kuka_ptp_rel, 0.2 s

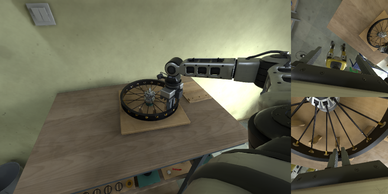R joints 64 79 -77 99 84 -81 11, 380 -434 78, -5 0 -100, 14 -99 -1, 12. L joints 135 12 -91 63 -52 115 -120, 400 48 510, 0 0 -100, 0 -100 0, 110. Torso joints 484. Base. Head -39 39. Camera 106 -54 508, 60 -49 -63, -63 -77 0

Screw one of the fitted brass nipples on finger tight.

R: PTP_REL {A1 -0.25, A2 -5.85, A3 -3.29, A4 8.53, A5 -22.14, A6 -11.35, A7 20.18}
R: GRIP(12.4)
